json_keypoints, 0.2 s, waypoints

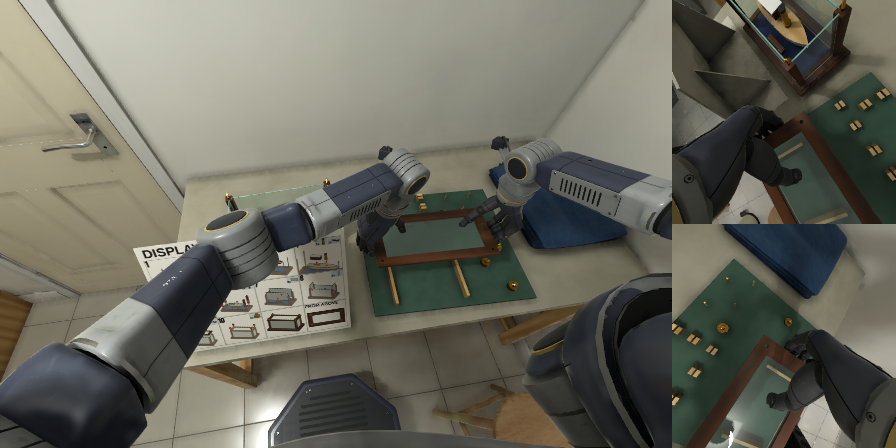R 449 -417 959, 2 49 -87, -2 -87 -49, 66, tips 15 6 124, 21 87 125, 4 88 125, -13 87 121, -27 88 110. L 456 -189 959, -1 -50 -87, -3 -87 50, 66, tips 15 -6 125, 21 -87 125, 4 -87 125, -13 -87 122, -27 -88 109. Base. Head -9 56. Camera 104 -14 1578, 54 -8 -84, -15 -99 0
{"right": {"points": [447.1, -476.0, 1063.7, 450.2, -379.3, 980.7, 448.1, -454.0, 938.1], "thumb": [14.8, 6.5, 124.2], "index": [21.0, 87.3, 125.4], "middle": [4.1, 87.5, 125.2], "ring": [-12.6, 87.4, 121.3], "little": [-27.0, 88.1, 109.5]}, "left": {"points": [458.0, -129.3, 1062.8, 455.3, -226.2, 980.1, 457.5, -152.0, 937.4], "thumb": [15.1, -6.5, 124.8], "index": [21.0, -86.8, 125.4], "middle": [4.1, -87.4, 125.4], "ring": [-12.7, -87.3, 121.6], "little": [-27.1, -88.4, 109.4]}, "base": [0.0, 0.0, 0.000], "head": [-0.149, 0.986]}

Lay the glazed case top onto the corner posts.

{"right": {"points": [478.7, -471.6, 1093.0, 481.5, -374.3, 1010.9, 479.2, -448.0, 967.9], "thumb": [14.9, 6.7, 124.2], "index": [21.0, 87.1, 125.5], "middle": [4.0, 86.9, 125.1], "ring": [-12.6, 86.9, 121.1], "little": [-27.1, 90.2, 108.9]}, "left": {"points": [489.9, -124.0, 1092.9, 486.1, -220.8, 1010.1, 489.0, -146.4, 967.4], "thumb": [15.2, -6.4, 124.8], "index": [21.0, -86.8, 124.4], "middle": [4.1, -86.7, 125.4], "ring": [-13.4, -87.3, 121.6], "little": [-27.5, -89.7, 109.0]}, "base": [0.1, 0.2, 0.000], "head": [-0.146, 0.982]}
